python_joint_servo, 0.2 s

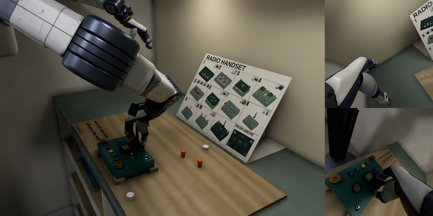R joints 47 65 -82 97 110 -53 -90, 390 -272 66, 1 0 -100, -22 98 0, 22, tips 15 28 125, 24 65 125, 6 65 126, -10 42 57, -22 40 53. L joints 94 37 -107 90 -122 56 -114, 664 167 269, 0 0 -100, -100 1 0, 96, tips 15 12 123, 21 -106 124, 4 -106 125, -13 -106 122, -28 -104 102. Torso joints 887. Base. Camera 21 -934 509, 53 75 -39, 82 -58 0
right.servo_j([0.819, 1.126, -1.427, 1.689, 1.914, -0.933, -1.570])
right.gripper.move(0.022)
right.move_thumb(0.015, 0.028, 0.125)
right.move_index(0.024, 0.065, 0.125)
right.move_middle(0.006, 0.065, 0.126)
right.move_ring(-0.010, 0.042, 0.057)
right.move_little(-0.022, 0.040, 0.053)
left.servo_j([1.639, 0.647, -1.861, 1.570, -2.124, 0.978, -1.985])
left.gripper.move(0.096)
left.move_thumb(0.015, 0.012, 0.123)
left.move_index(0.021, -0.106, 0.124)
left.move_middle(0.004, -0.106, 0.125)
left.move_ring(-0.013, -0.106, 0.122)
left.move_little(-0.028, -0.104, 0.102)
torso.move(0.887)
base.move(0.000, 0.000, 0.000)

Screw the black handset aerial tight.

right.servo_j([0.915, 0.995, -1.472, 1.581, 1.875, -1.258, -1.900])
right.move_index(0.024, 0.064, 0.125)
right.move_middle(0.006, 0.065, 0.125)
right.move_ring(-0.010, 0.041, 0.063)
right.move_little(-0.021, 0.039, 0.057)
left.servo_j([1.641, 0.649, -1.860, 1.571, -2.121, 0.979, -1.986])
torso.move(0.886)
